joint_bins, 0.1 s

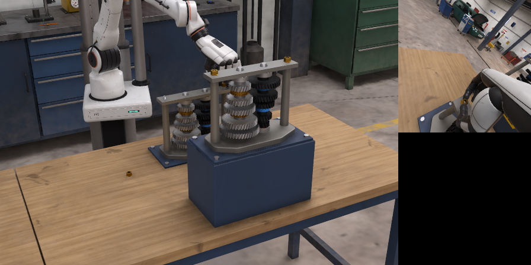R joints -34 17 86 4 48 -40, 584 428 1022, 0 1 -100, 62 79 1, 5, tips 24 47 154, 26 83 156, 9 63 102, -14 59 91, -30 57 82. Torso joints 425. Base. Camera 2315 79 1676, -90 13 -43, 16 99 -2

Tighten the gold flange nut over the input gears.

128 128 128 127 128 129 19 126 128 128 131 128 128 128 128 128 128 128 128 128 128 128 128 128 128 128
